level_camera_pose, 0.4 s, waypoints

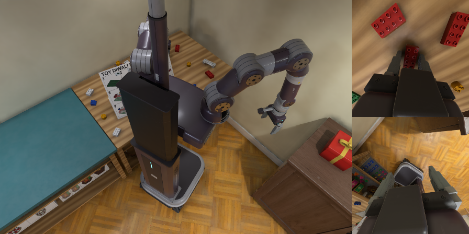R 498 1014 625, 0 100 0, 26 0 -97, 94. L -79 1127 1309, 2 98 17, 99 0 -10, 46. Base. Camera 1148, 0 83 55, 100 0 0
R624754406500600500526500403094 L480782577502598517599500490046 B500500500

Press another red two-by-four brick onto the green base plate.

L480782577502599517599500490006
